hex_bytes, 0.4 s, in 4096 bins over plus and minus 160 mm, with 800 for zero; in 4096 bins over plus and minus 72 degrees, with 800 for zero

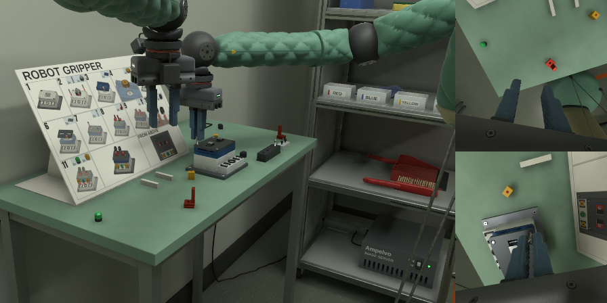R -61 330 1117, 0 100 -1, -87 0 49, 7. L -115 231 870, 0 100 0, 88 0 47, 30. Base. Camera 1224, 1 32 95, 100 -4 0

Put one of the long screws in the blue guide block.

8007FD871800800800FFF800800800800800800BAD800800800
